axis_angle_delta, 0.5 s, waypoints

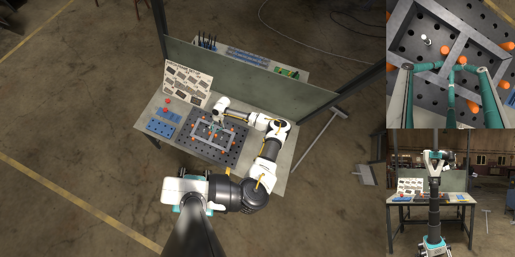R 474 -111 889, -29 9 -95, 32 95 -1, 13, tips 0 -26 197, 4 6 196, -5 6 196. Base. Camera 32 -2 2041, 36 4 -93, 11 -99 0

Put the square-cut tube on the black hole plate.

position: 0.0 -0.1 -0.6; rotation: -0.05 0.99 -0.15 0.4; gripper: 3.6; thumb: 0.0 4.3 -1.9; index: -1.8 -3.1 -1.6; middle: 1.6 -2.9 -1.3
base: 0.0 0.0 0.0
